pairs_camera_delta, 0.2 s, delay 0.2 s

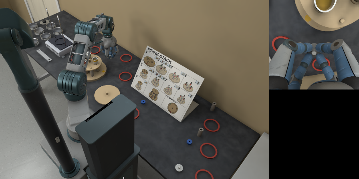R -173 -241 1595, 0 67 75, 22 -73 65, 19, tips 0 -19 157, 18 0 156, 0 19 157, -19 0 157. Base. Camera 1907, 0 -67 -74

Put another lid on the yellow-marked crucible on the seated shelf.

position x=-71 y=-15 z=-57 rotation rx=-0.5 ry=-7.6 rz=-8.5 grip=-15 thumb thumb_x=+0 thumb_y=+11 thumb_z=-5 index index_x=-14 index_y=+0 index_z=-8 middle middle_x=+0 middle_y=-18 middle_z=-9 ring ring_x=+16 ring_y=+0 ring_z=-9 | base forward=+0 left=+0 turn_left=+0.0
